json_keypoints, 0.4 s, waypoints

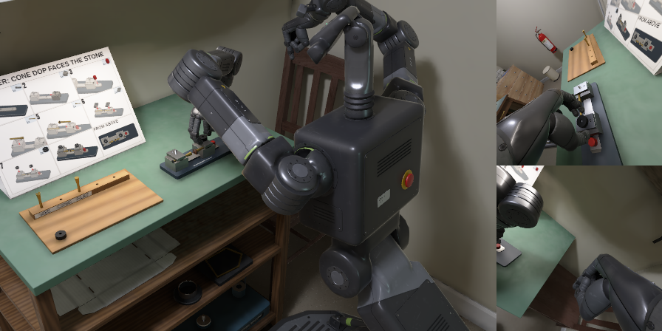R 431 -235 254, 0 -1 -100, 100 0 0, 0, tips 22 44 80, 18 48 125, 6 44 75, -10 40 66, -22 38 59. L 500 66 74, 0 0 -100, 23 -97 0, 35, tips 14 -21 124, 24 -71 126, 6 -72 126, -9 -40 66, -21 -39 60. Camera -457 897 810, 57 -61 -55, -72 -69 2
{"right": {"points": [430.9, -234.2, 373.6, 420.9, -234.8, 253.6, 440.9, -234.8, 253.6], "thumb": [21.6, 44.0, 80.3], "index": [17.7, 47.8, 124.6], "middle": [6.2, 43.8, 74.6], "ring": [-10.2, 39.9, 66.0], "little": [-22.4, 38.3, 59.3]}, "left": {"points": [499.6, 65.7, 193.9, 506.0, 38.9, 73.8, 493.5, 92.9, 73.9], "thumb": [14.5, -21.3, 124.2], "index": [24.2, -71.4, 125.7], "middle": [6.3, -71.9, 125.6], "ring": [-9.5, -40.2, 66.1], "little": [-21.5, -38.7, 59.7]}}

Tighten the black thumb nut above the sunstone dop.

{"right": {"points": [431.3, -234.9, 373.6, 421.4, -235.4, 253.6, 441.4, -235.4, 253.6], "thumb": [21.4, 44.1, 80.7], "index": [17.2, 48.4, 124.4], "middle": [6.4, 43.3, 75.0], "ring": [-10.2, 39.9, 66.7], "little": [-22.4, 38.4, 59.2]}, "left": {"points": [499.8, 65.7, 194.0, 504.4, 45.8, 74.0, 495.3, 85.7, 74.1], "thumb": [14.9, -27.7, 124.2], "index": [23.2, -61.8, 125.7], "middle": [6.3, -62.6, 125.6], "ring": [-9.5, -40.2, 65.6], "little": [-21.2, -38.8, 59.1]}}
